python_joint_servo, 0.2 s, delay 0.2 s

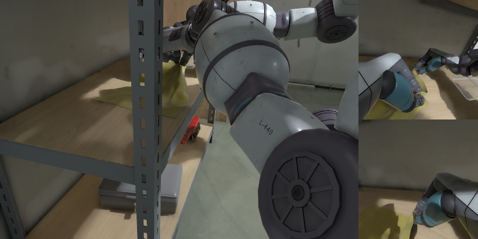R joints 35 40 -6 99 74 -36 5, 712 -306 502, 17 62 -76, 98 -3 19, 0, tips 22 48 155, 25 67 156, 9 56 79. L joints 55 14 -61 112 -4 -55 86, 570 -262 544, 4 -70 -71, -100 -1 -4, 0, tips 21 -47 153, 25 -68 155, 9 -55 82. Torso joints 228. Camera 359 517 757, 22 -86 -45, -96 -27 4
right.servo_j([0.618, 0.703, -0.111, 1.735, 1.283, -0.636, 0.087])
right.gripper.move(0.000)
right.move_thumb(0.022, 0.048, 0.155)
right.move_index(0.025, 0.067, 0.156)
right.move_middle(0.009, 0.056, 0.079)
left.servo_j([0.960, 0.245, -1.062, 1.960, -0.065, -0.968, 1.505])
left.gripper.move(0.000)
left.move_thumb(0.021, -0.047, 0.153)
left.move_index(0.025, -0.068, 0.155)
left.move_middle(0.009, -0.055, 0.082)
torso.move(0.228)

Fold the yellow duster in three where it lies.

right.servo_j([0.646, 0.651, -0.128, 1.857, 0.849, -0.721, 0.326])
right.move_thumb(0.022, 0.062, 0.151)
right.move_index(0.026, 0.057, 0.153)
right.move_middle(0.009, 0.055, 0.079)
left.servo_j([0.926, 0.321, -1.021, 1.933, 0.038, -0.702, 1.560])
left.move_thumb(0.022, -0.054, 0.151)
left.move_index(0.026, -0.061, 0.153)
left.move_middle(0.009, -0.055, 0.081)
